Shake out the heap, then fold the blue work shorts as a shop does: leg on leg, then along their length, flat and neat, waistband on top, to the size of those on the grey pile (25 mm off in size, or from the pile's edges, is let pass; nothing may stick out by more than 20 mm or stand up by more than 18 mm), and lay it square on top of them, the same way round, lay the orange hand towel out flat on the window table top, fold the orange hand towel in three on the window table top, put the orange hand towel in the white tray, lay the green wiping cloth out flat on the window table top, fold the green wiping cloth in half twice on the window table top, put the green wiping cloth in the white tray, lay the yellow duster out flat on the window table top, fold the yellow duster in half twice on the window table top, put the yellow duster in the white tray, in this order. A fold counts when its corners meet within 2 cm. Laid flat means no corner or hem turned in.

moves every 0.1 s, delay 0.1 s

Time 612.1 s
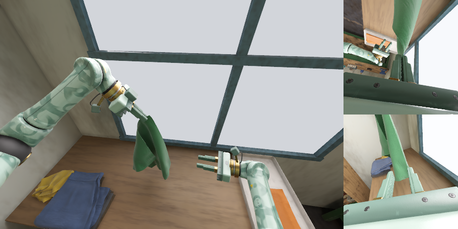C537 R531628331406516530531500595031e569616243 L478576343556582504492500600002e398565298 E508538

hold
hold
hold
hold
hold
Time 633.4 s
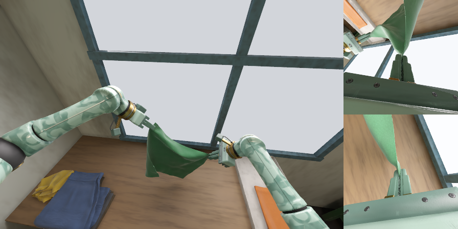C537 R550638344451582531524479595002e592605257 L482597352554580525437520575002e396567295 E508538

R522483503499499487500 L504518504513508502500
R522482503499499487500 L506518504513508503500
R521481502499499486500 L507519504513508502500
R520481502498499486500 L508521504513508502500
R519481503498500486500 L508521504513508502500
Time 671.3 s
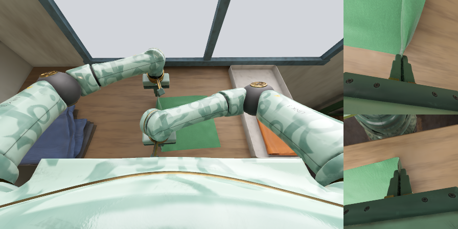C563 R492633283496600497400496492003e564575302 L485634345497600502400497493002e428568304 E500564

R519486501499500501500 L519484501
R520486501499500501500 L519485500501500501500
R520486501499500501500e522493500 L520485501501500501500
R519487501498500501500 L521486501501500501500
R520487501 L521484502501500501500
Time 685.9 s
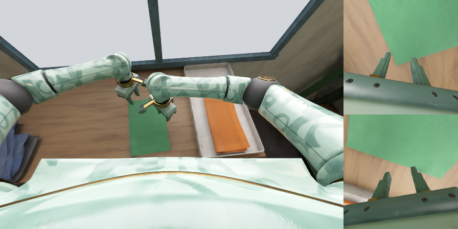C563 R494635317500600498433501574045e564572304 L455635338501600501462501407044e401564294 E500564

R489508533501518501500 L492507502500482500500
R489506533501518501500 L493507502500482499500
R490505532501518501500 L493507502500483499500
R490505532501518501500 L492507502500483500500
R490506532501517500500 L493507502500483500500
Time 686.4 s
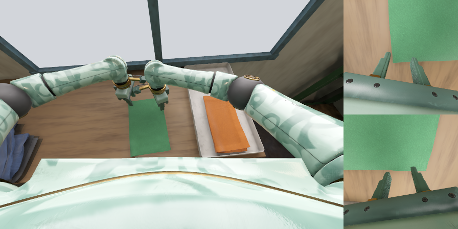C563 R488638334498600498461501592045e552571304 L451639339501600501494501400044e399566292 E500564

R492505526501513500500 L494506502500486500500
R495504518501510501500 L495504501500490500500
R498502510
hold
hold
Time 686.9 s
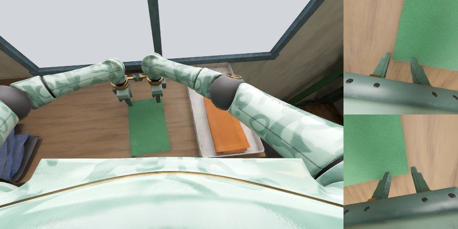C563 R485641346497600499483501598045e539568302 L448642340501600501516501401044e399567291 E500564

hold
R500503499500500499500 L500502500
R500507499 L500505501
R500511500 L501510501
R500513500500500499500 L501512501499500501500
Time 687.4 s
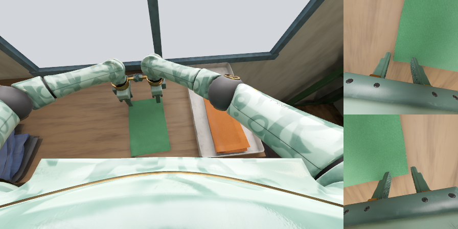C563 R485642346498600499482501598045e538568301 L448643340501600501516501401044e399567291 E500564

R500512500 L501511500
R499508500 L501508500
R500503500
hold
hold
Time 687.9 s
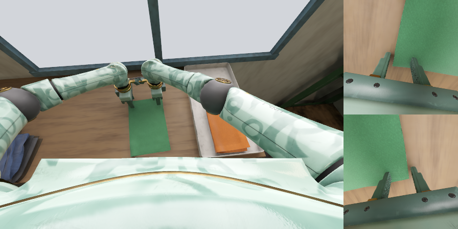C563 R485648346499600499482501598045e533569299 L449648341500600500516500401044e402570291 E500564

hold
R500501500 L500500500
R500502499 L500502500
R500502499 L500503499
R500502500 L500502499
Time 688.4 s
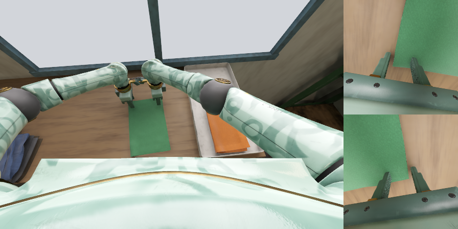C563 R485648346499600499482501598045e533569298 L449649341500600500516500401044e402570291 E500564

R500502500 L500502500
R500502499 L500502500
R500502499 L500503499
R500503500 L500503499
hold
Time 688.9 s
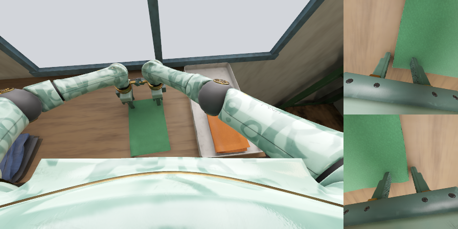C563 R485649346499600499482501598044e531569298 L449650341500600500516500401044e403570291 E500564

hold
hold
hold
R500502499500501500494 L500503499500500501494
R500502497 L500502498
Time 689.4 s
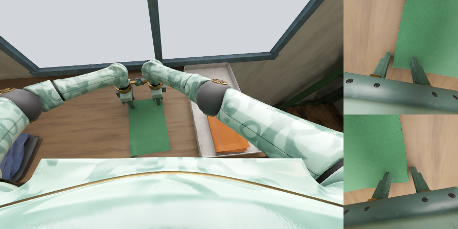C563 R485649346499600498482501598045e530569298 L449650341500600500516500401041e403570292 E500564

R501502497500501500494 L500502497501499501491
R501502497 L500502496
R501503496501500500490 L500503496500500500496
R501502496 L500503495
R502503496500500500497 L500502496500500500494
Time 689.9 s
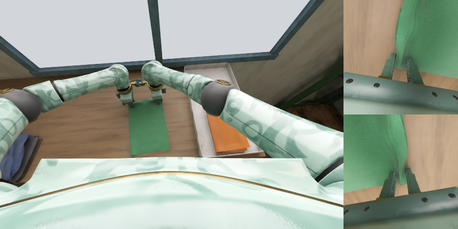C563 R485649344499600499483501599023e533570298 L449650340500600500516500401025e402570291 E500564

R501503496 L500503495
R501503495500500500494 L500503496500500500494
R501503495 L500503495
R501503496500500500496 L500503496500500500496
R501503495 L500503495
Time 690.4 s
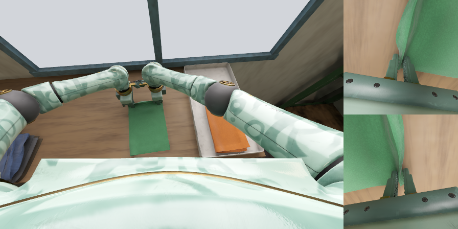C563 R485649343499600499483501599009e536571299 L449650338500600500516500401009e401571290 E500564

R501503496499500500497 L500503495500500500497
R502502496
L500503497
R501503498 L500503497
hold
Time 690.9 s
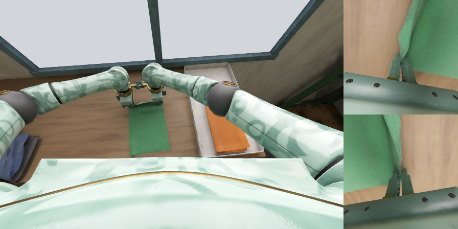C563 R485649341499600498483501599007e538572299 L450650337500600501517501401006e401571290 E500564

L500503497
hold
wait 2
R501502498
hold
R501503499 L500502498
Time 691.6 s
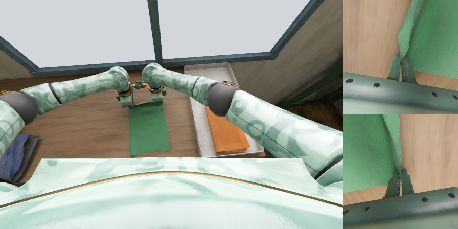C563 R485649341499600498483501599007e539572299 L450650336500600501517501401006e400571290 E500564

hold
hold
L500503499
R501502499
hold
hold
hold
R501503499
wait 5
L499502499
hold
R501502499 L500503499
hold
hold
R500503500
hold
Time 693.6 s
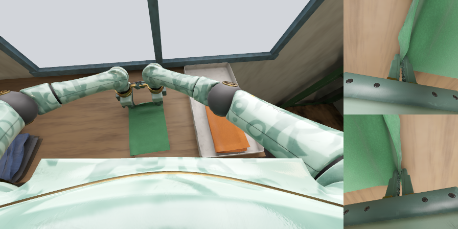C563 R485649341499600498483502599007e539573299 L450650336500600501517501401006e400571290 E500564

hold
hold
R501502499
hold
hold
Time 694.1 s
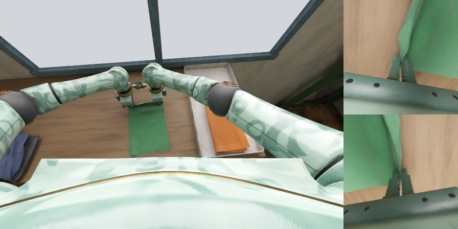C563 R485649341499600498483502599007e539572299 L450650336500600501517501401006e400571290 E500564

R500503500
L499502499
hold
L500503499
R501502499
hold
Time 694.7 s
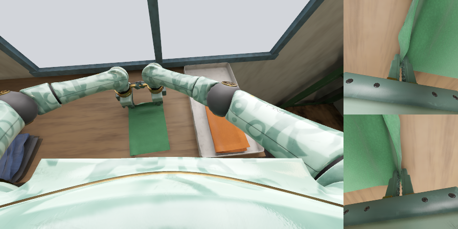C563 R485649341499600498483502599007e538572299 L450650336500600501517501401006e400571290 E500564

hold
R500503500
hold
hold
hold
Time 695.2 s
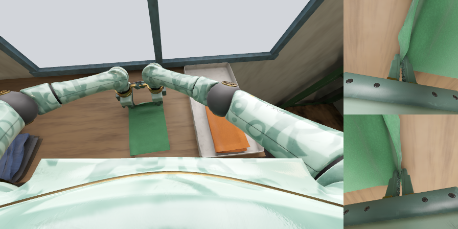C563 R485649341499600498483502599007e538572299 L450650336500600501517501401006e400571290 E500564

R501502499
hold
hold
R500503500
hold
hold
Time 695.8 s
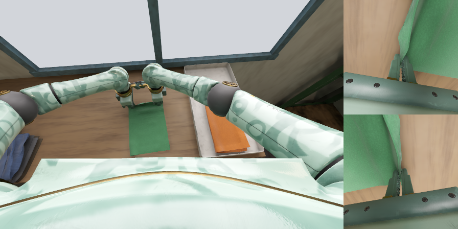C563 R485649341499600498483502599007e538572299 L450650336500600501517501401006e400571290 E500564

hold
R501502499
hold
hold
R500500500 L500500500
hold
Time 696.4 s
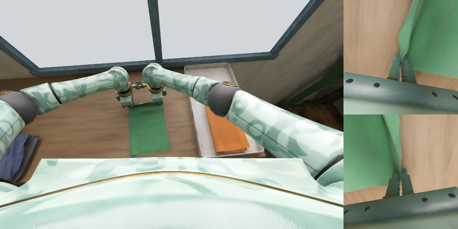C563 R485649341499600498483502599007e539573299 L450650336500600501517501401006e400571290 E500564

hold
hold
R500500500500500500505 L500500500500500500505
hold
R500500499500500500497 L500500499500500500497
R500500499500500500494 L500500499500500500494
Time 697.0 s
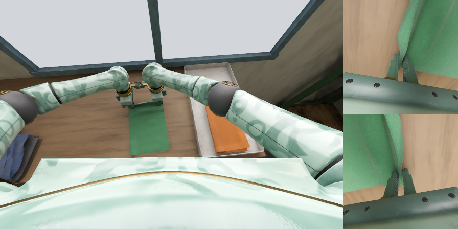C563 R485649341499600498483502599012e539572299 L450650336500600500517500401011e401570290 E500564

R501500500500500500495
R500500500
hold
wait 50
R501499498 L500500498
R501498497501500501500 L501499495
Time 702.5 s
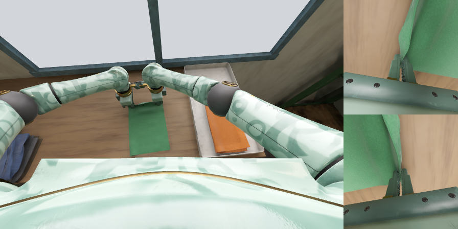C563 R485649341499600498483502599006e538572299 L450650336500600500517500401006e400571290 E500564

R501495496 L501495493501500500500
R502492494501500501500 L501491493501500499500
R501489493501500501500 L501489494501500499500
R502489492501500501500 L502488493501500499500
R502487489501500501500 L502486489502500500500
